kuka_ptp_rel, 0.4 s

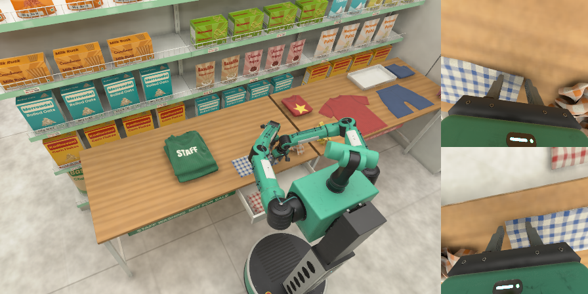R joints 79 35 -105 102 73 -67 72, 551 -130 823, 6 6 -100, 0 100 6, 48. L joints 78 -16 -107 36 95 -77 -128, 665 -132 823, -6 5 -100, -1 -100 -5, 48. Torso joints 670. Base. Camera -292 762 2359, 56 -30 -77, -43 -90 4

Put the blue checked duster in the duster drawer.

R: PTP_REL {A1 0.03, A2 -0.32, A3 -0.41, A4 -0.20, A5 -0.26, A6 -0.26, A7 0.26}
L: PTP_REL {A1 -0.21, A2 -0.22, A3 -0.01, A4 -0.42, A5 -0.07, A6 0.06, A7 -0.16}
